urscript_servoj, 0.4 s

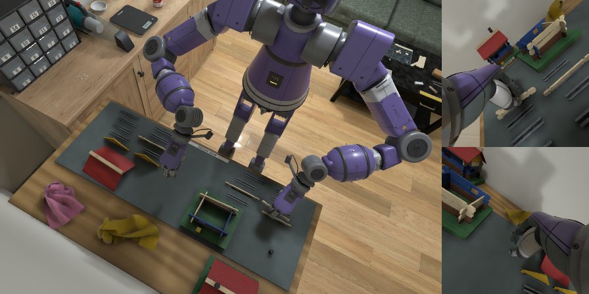R joints 44 49 -57 116 15 -70 63, 457 -174 92, 9 -1 -100, 100 -2 9, 13, tips 15 33 125, 23 61 126, 7 60 125, -10 40 66. L joints 43 64 -68 121 15 -51 63, 395 207 59, 7 -1 -100, -98 19 -7, 0, tips 15 -39 124, 23 -54 126, 6 -53 125, -10 -41 59. Torso joints 523. Base. Camera 739 54 970, -46 -13 -88, -45 89 11
servoj([0.7654, 0.8470, -0.9939, 2.0255, 0.2683, -1.2303, 1.1012]) # right
rq_move(220) # right
set_thumb([0.015, 0.033, 0.125]) # right
set_index([0.023, 0.061, 0.126]) # right
set_middle([0.007, 0.060, 0.125]) # right
set_ring([-0.010, 0.040, 0.066]) # right
servoj([0.7463, 1.1170, -1.1831, 2.1123, 0.2695, -0.8928, 1.1082]) # left
rq_move(255) # left
set_thumb([0.015, -0.039, 0.124]) # left
set_index([0.023, -0.054, 0.126]) # left
set_middle([0.006, -0.053, 0.125]) # left
set_ring([-0.010, -0.041, 0.059]) # left
set_torso([0.523])
set_base([0.000, 0.000, 0.0000])

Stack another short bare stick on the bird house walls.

servoj([0.5688, 1.1974, -0.9394, 2.1019, 0.2942, -0.9238, 1.1679]) # right
set_thumb([0.015, 0.032, 0.125]) # right
set_middle([0.007, 0.061, 0.125]) # right
servoj([1.0595, 1.0521, -1.3382, 1.9429, 0.8380, -0.6481, 0.4059]) # left
set_thumb([0.016, -0.051, 0.120]) # left
set_index([0.022, -0.048, 0.123]) # left
set_middle([0.006, -0.046, 0.122]) # left
set_ring([-0.010, -0.042, 0.056]) # left
